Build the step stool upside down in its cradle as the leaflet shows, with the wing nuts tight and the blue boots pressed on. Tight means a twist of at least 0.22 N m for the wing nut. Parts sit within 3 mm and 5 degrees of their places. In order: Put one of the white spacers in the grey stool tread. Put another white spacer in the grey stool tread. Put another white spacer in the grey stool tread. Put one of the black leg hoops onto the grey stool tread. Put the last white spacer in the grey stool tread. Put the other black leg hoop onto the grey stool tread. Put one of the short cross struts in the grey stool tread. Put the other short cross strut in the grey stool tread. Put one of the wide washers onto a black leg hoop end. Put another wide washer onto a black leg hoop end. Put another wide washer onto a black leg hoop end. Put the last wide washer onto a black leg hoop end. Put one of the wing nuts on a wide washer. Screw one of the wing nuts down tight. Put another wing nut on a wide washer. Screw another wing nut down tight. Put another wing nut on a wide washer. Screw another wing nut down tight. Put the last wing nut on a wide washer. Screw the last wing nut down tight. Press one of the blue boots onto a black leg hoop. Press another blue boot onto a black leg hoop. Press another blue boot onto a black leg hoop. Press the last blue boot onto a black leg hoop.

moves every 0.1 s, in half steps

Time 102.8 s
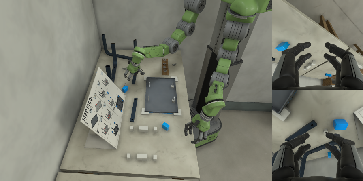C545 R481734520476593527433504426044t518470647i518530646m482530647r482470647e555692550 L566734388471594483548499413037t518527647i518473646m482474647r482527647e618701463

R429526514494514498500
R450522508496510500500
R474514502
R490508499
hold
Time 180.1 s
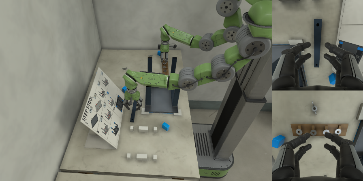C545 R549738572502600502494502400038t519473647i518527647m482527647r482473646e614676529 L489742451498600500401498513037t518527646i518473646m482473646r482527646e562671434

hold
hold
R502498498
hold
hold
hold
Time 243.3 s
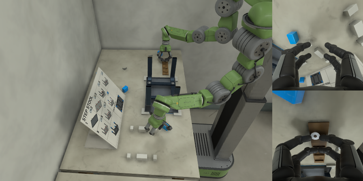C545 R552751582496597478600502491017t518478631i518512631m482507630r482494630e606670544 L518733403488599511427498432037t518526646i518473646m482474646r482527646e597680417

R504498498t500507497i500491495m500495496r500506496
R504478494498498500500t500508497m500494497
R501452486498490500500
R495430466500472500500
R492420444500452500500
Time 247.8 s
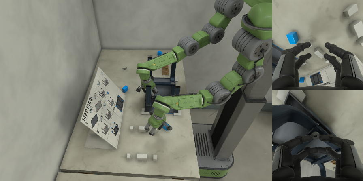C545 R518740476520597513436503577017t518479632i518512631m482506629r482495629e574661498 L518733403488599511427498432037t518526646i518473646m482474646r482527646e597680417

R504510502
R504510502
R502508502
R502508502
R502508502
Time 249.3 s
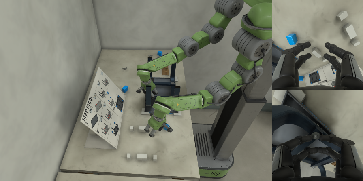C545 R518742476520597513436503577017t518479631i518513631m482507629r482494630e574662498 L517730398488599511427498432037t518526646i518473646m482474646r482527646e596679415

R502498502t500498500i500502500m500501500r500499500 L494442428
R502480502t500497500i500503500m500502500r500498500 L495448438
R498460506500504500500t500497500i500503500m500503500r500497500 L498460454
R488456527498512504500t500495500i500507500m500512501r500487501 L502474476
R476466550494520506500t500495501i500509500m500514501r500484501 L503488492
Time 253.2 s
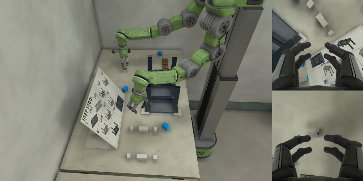C545 R470740562500600497488503599032t518476630i518524630m482524631r482476631e546665567 L495718430488599510428498431037t518526646i518473646m482474646r482527646e568673457

hold
hold
hold
hold
hold
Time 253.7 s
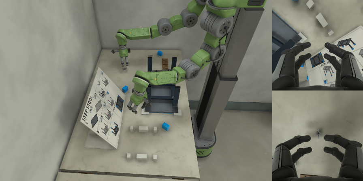C545 R470739562499600498487502599032t518476630i518524630m482524631r482476631e546665568 L495718430487599511428499431037t518526646i518473646m482474646r482527646e567673457

hold
hold
hold
hold
hold
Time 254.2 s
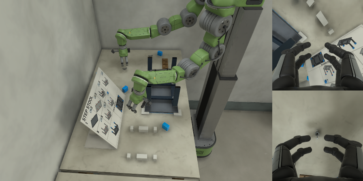C545 R469740563499600497488503599032t518476630i518524630m482524631r482476631e546665568 L494718431488599511428498431037t518526646i518473646m482474646r482527646e567673457

Rt500499501i500501501m500501501r500499501
Rt500492508i500508508m500508508r500492508
Rt500477516i500525516m500525516r500475516
Rt500466515i500537515m500537515r500463515
Rt501462507i500539507m500539507r500461507
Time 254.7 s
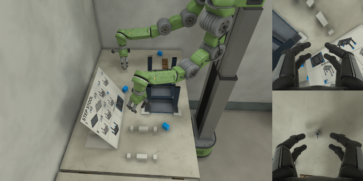C545 R469740563499600497488503599079t518453646i518548646m482548646r482452647e545665568 L494718431488599511428498431037t518526646i518473646m482474646r482527646e567673457

hold
Rt500486498i500512498m500512498r500488498
Rt500495499i500504499m500504499
hold
hold
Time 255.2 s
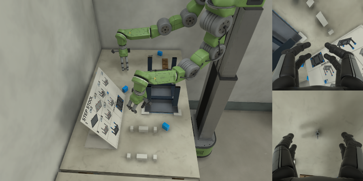C545 R470740563499600497488502599126t518426647i518574646m482574646r482426647e546665568 L494718430488599511428498431037t518526646i518473646m482474646r482527646e567673457

R502498502t500507500i500495500m500495500r500504500
Rt500512500i500489500m500489500r500510500
Rt500511500i500488500m500488500r500512500
Rt500509500i500488500m500489500r500511500
Rt500506500i500488500m500488500r500511500
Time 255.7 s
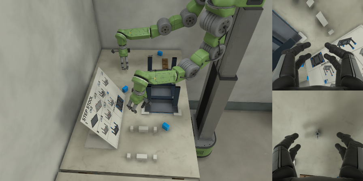C545 R469739563499600497488502599102t518441647i518559647m482559647r482440647e546665568 L494718431488599511428498431037t518526646i518473646m482474646r482527646e567673457

Rt500504500i500488500m500488500r500511500
Rt500505500i500488500m500488500r500511500
Rt500506500i500488500m500488500r500511500
Rt500508500i500488500m500488500r500511500
Rt500508500i500488500m500488500r500511500
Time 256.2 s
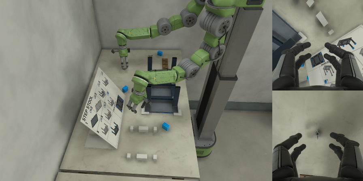C545 R469740563499600497488503599077t518449647i518542647m482542647r482456647e545665568 L494718431488599511428498431037t518526646i518473646m482474646r482527646e567673457

Rt500509500i500488500m500488500r500512500
R502500502t500509500i500488500m500488500r500512500
R502520502t500509500i500488500m500488500r500512500
R502540502500498500500t500511500i500488500m500488500r500512500
R500548502t500512500i500495500m500495500r500511500
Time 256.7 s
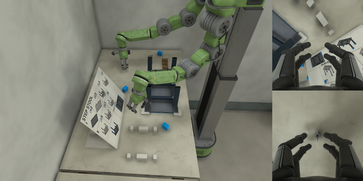C545 R469745563500600498487502599041t518466647i518523647m482523647r482475647e544665568 L494718431488599511428498431037t518526646i518473646m482474646r482527646e567673457

R498540502t500513500i500495500m500495500r500506500
R502528502t500513500r500504500
R504514500t500503498i500492498m500492498r500507498
Rt500503500i500499500m500499500r500501500
Rt500503500
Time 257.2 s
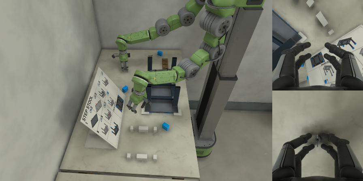C545 R469751563500600497487502599023t518478647i518517646m482518646r482482646e543666568 L494718431488599511428498431037t518526646i518473646m482474646r482527646e567673457

hold
Rt500502500m500501500r500499500
hold
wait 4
Rt500505500i500495500m500495500r500505500
hold
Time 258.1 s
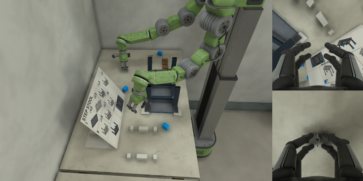C545 R469751563500600497487502599017t518484647i518517647m482517647r482483647e543666567 L494718431488599511428498431037t518526646i518473646m482474646r482527646e567673457

Rt500505500i500495500m500495500r500505500
R500498502t500505500i500495500m500495500r500505500
Rt500505500i500495500m500495500r500505500
R502496500t500505500i500495500m500495500r500505500
R504496500t500505500i500495500m500495500r500505500
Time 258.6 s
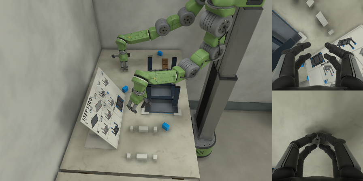C545 R469750562500600497487502599002t518491647i518510647m482510647r482490647e543666567 L494718431488599511428498431037t518526646i518473646m482474646r482527646e567673457

Rt500505500i500495500m500495500r500505500
Rt500501500i500499500m500495500r500505500
Rt500505497i500492496m500493497r500507497
Rt500510495i500485493m500487493r500513493
Rt500513493i500481490m500482490r500518490
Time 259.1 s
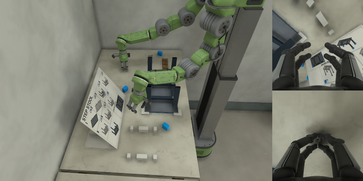C545 R469750562500600497487502599000t518494647i518508647m482507646r482493647e543666567 L494718431488599511428498431037t518526646i518473646m482474646r482527646e567673457

hold
hold
R506478498
R511458491500496500500
R524446468500484500500
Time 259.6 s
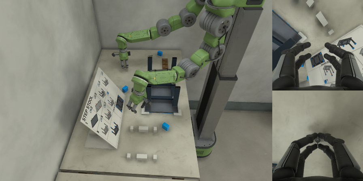C545 R470746562499600497486502599000t518494646i518507646m482507646r482493646e545666567 L494718431488599511428498431037t518526646i518473646m482474646r482527646e567673457

R538444443500474498500
R550452426502466496500
R558464419502462494500
R561474415502460494500
R563478413502458494500
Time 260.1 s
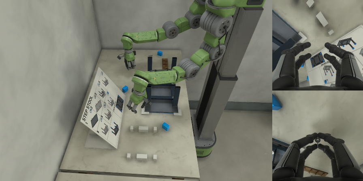C545 R484734541502600499454502589000t518494646i518507646m482507646r482493646e556667560 L494718430488599511428499431037t518526646i518473646m482474646r482527646e567673457

R565482415502458494500
R567482414502458494500
R571482414502458496500
R574484416502456496500
R578488422500456498500
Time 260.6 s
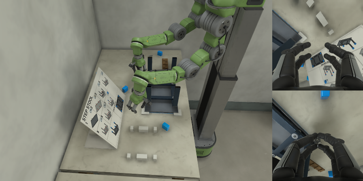C545 R502730518505600503423502564000t518494646i518507646m482507646r482493646e566667552 L494718430488599511428499431037t518526646i518473646m482474646r482527646e567673457

R583490429498456500500
R590494449494458500500
R592498467492464501500
R577500486492474503500
R556502498492482503500
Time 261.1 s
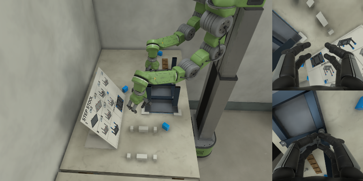C545 R523729508502600499407502537000t518494646i518507646m482507646r482493646e582670555 L494718431488599511428499431037t518526646i518473646m482474646r482527646e567673457

R532504501
R516502501498498498500
R506500502
R502500502
hold
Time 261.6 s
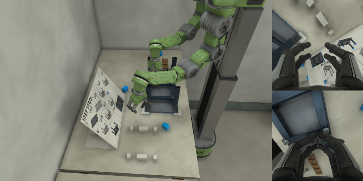C545 R526730508502600498406503534000t518494646i518507646m482507646r482493646e586671557 L494718430488599511428499431037t518526646i518473646m482474646r482527646e567673457

hold
hold
R498500502
R494502500
R490504499
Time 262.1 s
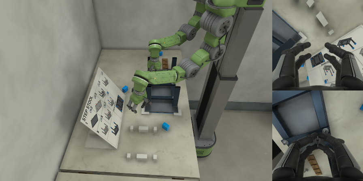C545 R525730508502600498406503534000t518494646i518507646m482507646r482493646e585671556 L494718431488599511428498431037t518526646i518473646m482474646r482527646e567673457

R490504501
R490504501
R492502501
R494504502
R492504503
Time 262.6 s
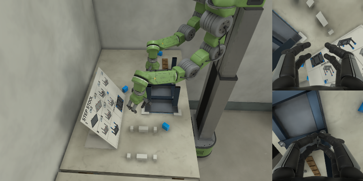C545 R523732508502600498406503534000t518494646i518507646m482507646r482493646e583671555 L494718431488599511428498431037t518526646i518473646m482474646r482527646e567673457

R492502501
R494502500
R494504500
R492504501
R492504501
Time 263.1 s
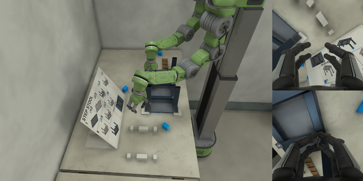C545 R520733508502600498406503534000t518494646i518507646m482507646r482493646e581671554 L494718430488599511428498431037t518526646i518473646m482474646r482527646e567673457

R494504502
R494504502
R494504500
R496506500
R498510500
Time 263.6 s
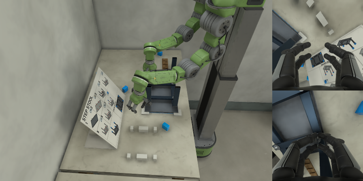C545 R518734507502600498406503534000t518494646i518507646m482507646r482493646e579671553 L494718431488599511428498431037t518526646i518473646m482474646r482527646e567673457

R500510502
R502508504
R502506502
R502504502
hold
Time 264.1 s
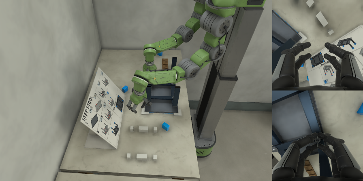C545 R518737507502600498406503534000t519494646i518507646m482507646r482493646e579672553 L494718430488599511428498431037t518526646i518473646m482474646r482527646e567673457

R502498502
hold
R502498504
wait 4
R500502504
R500504504498506500500
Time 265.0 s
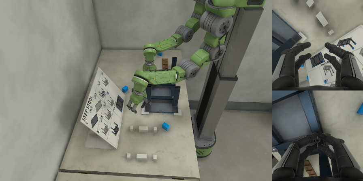C545 R518737507502600498406503535000t519494646i518507646m482507646r482493646e579672553 L494718430488599511428498431037t518526646i518473646m482474646r482527646e567673457

R502506504498526500500t500511495r500517491
R502508504500548500500
R502506504500562500500
R502506504500570500500
R502506504500572500500i500484492
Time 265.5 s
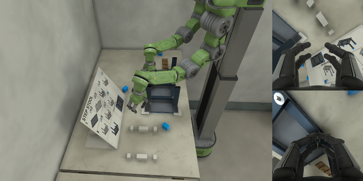C545 R518737507500600496434503575000t519493646i518507646m482506646r482493646e579674554 L494718430488599511428498431037t518526646i518473646m482474646r482527646e567673457

R502506504500568500500
R502506504500544500500
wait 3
R500504504t500506497i500492496m500492496r500509496
Rt500499500i500499500m500499500r500501500
Ri500501500m500501500r500499500
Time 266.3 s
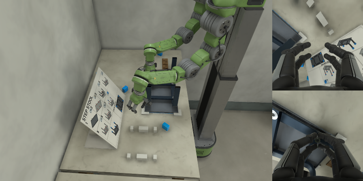C545 R517737507500600496455503589000t518492647i518508646m482507646r482492646e579675554 L494718430488599511428498431037t518526646i518473646m482474646r482527646e567673457

R502502502t500499500i500502500m500501500r500499500
R504496500t500499500i500502500m500502500r500499500
R508488495t500498500i500503500m500503500r500498500
R509482489500502500500t500491500i500508500m500509500r500492500
R509480483500508500500t500486500i500514500m500515500r500486500
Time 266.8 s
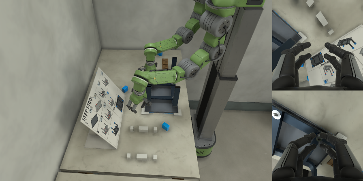C545 R518735505500600497456503590014t518485647i518515647m482515647r482486646e580675553 L494718431488599511428498431037t518526646i518473646m482474646r482527646e567673457

R502482480500520500500t500483500i500520499m500521499r500482500
R495486482502534500500t500483500i500521499m500523499r500481500
R485492485502548500500t500483500i500518500m500518500r500481500
R475496486500556500500t500483499i500516500m500515500r500481500
R469498488500558498500t500483500i500516501m500514501r500481500
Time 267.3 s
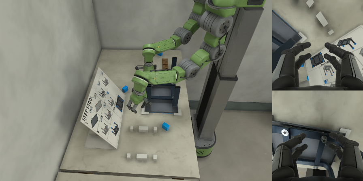C545 R514733500499600498493502600069t518458647i518543646m482543646r482458647e575673549 L494718430488599511428498431037t518526646i518473646m482474646r482527646e567673457

R467500491500558498500t500483500i500517500m500516500r500482500
R471500492500552500500t500483500i500518500m500517500r500482500
R477500494500542502500t500487500i500515500m500515500r500485500
R486498497498526502500t500490500m500510500
R494498498498512500500
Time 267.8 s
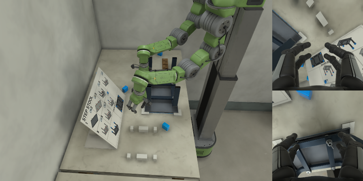C545 R506733498499600498530502595114t518435647i518565647m482565647r482435647e569672545 L494718430488599511428498431037t518526646i518473646m482474646r482527646e567673457

R500498500500504500500
hold
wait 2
Rt500502500i500497500r500502500
Rt500512503i500492502r500508502
Rt500512503i500492502r500508502
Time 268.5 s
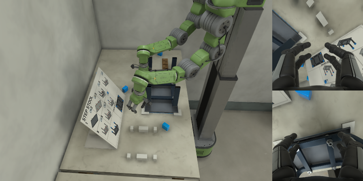C545 R506733497499600499531502595109t519437648i518563647m482566647r482437647e568672545 L494718430488599511428498431037t518526646i518473646m482474646r482527646e567673457

Rt500512503i500492502r500508502
Rt500512501i500492501r500508501
Rt500509501i500492501r500508501
Rt500507500i500492501r500508501
Rt500505500i500492501r500508501
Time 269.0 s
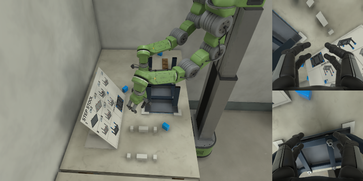C545 R506733498499600499531502595079t518455651i518550650m482566647r482449650e568672545 L494718430488599511428498431037t518526646i518473646m482474646r482527646e567673457

Ri500492501r500508501
Rt500504499i500492500r500508500
hold
Rt500503499i500496500r500504500
R502500502t500504499i500497500r500503500
